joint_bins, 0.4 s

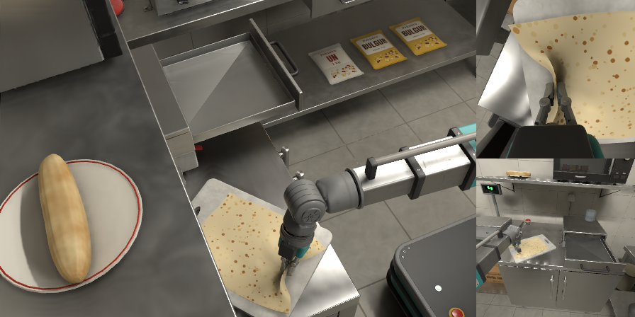R joints 6 89 89 11 -76 -44, 754 -38 26, 26 16 -95, 59 -81 2, 3. Torso joints 582. Camera 959 414 1055, -17 -59 -79, -93 36 -8

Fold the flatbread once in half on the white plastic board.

128 127 127 129 129 128 0 158
